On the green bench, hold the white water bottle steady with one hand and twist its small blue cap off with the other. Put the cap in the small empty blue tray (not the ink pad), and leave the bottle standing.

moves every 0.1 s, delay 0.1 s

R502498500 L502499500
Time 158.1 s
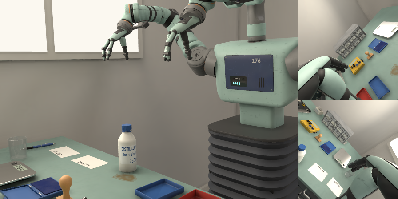C508 R467501535500600500427501431081t513490603i518589604m503589605e525455613 L520500456499600500572501569081t513510603i518411604m503410605e600454430

Re492508504
Re483520510
Re478527511 L501498500
Re478528508
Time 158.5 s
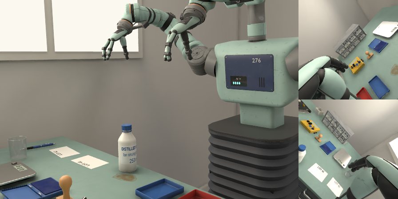C508 R468501535501600500427500431081t513490603i518589604m503589605e522459615 L520500456500600500572501569081t513510603i518411604m503410605e600454430

Re480525505
Re483522503
Re486518501
Re488515500
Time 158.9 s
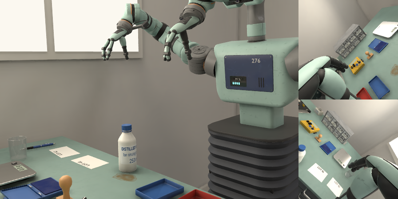C508 R467501535501600500427500431081t513490603i518589604m503589605e514470618 L520500456500600500572501569081t513510603i518411604m503410605e600454430

Re489513500
Re491511499
Re492509499
Re493509499
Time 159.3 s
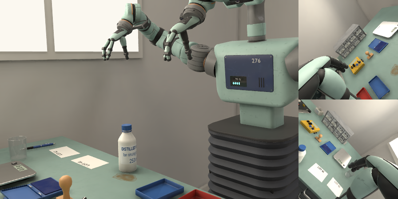C508 R467501535501600500427500431081t513490603i518589604m503589605e510475618 L520500456500600500572501569081t513510603i518411604m503410605e600454430

Re494508498
hold
Re494507498
hold
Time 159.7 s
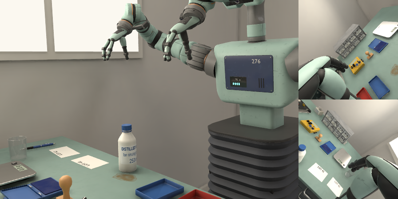C508 R467501535501600500427501431081t513490603i518589604m503589605e508479618 L520500456500600500572501569081t513510603i518411604m503410605e600455430

Re495506498
R503501494500502500500 L500505499502500502500
R505503484500504500500 L498513496506500505500
R507507474500507500500 L494524493509501508500
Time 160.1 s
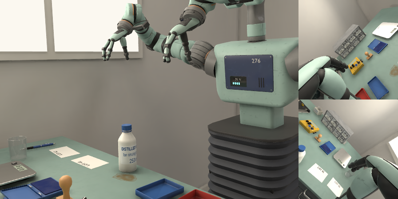C508 R468501534501600500426500432081t513490603i518589604m503589605e506481617 L519501456498600501572501569081t513510603i518411604m503410605e600455430

R509511466500510501500 L491533491512501510500
R510513464500512501500 L490535492513501512500
R512513465500512500500e483481467 L490534493514501512500
R512513466499512500500e485479463 L491533495514501512500
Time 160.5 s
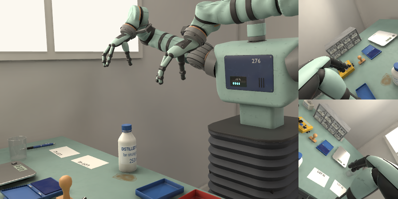C508 R470507520500600501417501444081t513490603i518589604m503589605e499475607 L515515453484597517573500568081t513510603i518411604m503410605e601469419

R512513465499513501500 L491532497513501512500
R511515466500513500500 L490532498513501512500
R508515468500514500500 L488532498514501513500
R507515471499514500500 L488531498514501513500
